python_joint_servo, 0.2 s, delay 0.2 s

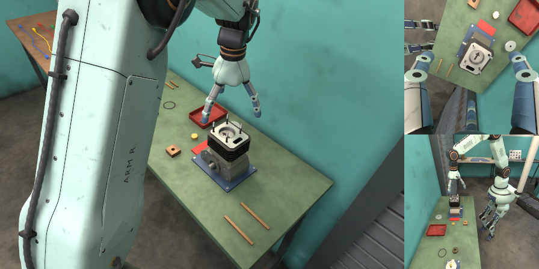R joints 1 20 92 0 60 25, 501 -8 273, 0 0 -100, 90 -44 0, 142, tips 0 -82 147, 71 41 147, -71 41 147. Torso joints 280. Base. Camera -47 -167 712, 66 28 -70, 40 -92 0
arm.servo_j([0.016, 0.341, 1.613, 0.002, 1.051, 0.444])
arm.gripper.move(0.142)
arm.move_thumb(0.000, -0.082, 0.147)
arm.move_index(0.071, 0.041, 0.147)
arm.move_middle(-0.071, 0.041, 0.147)
torso.move(0.280)
base.move(0.000, 0.000, 0.000)

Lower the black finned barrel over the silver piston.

finish()
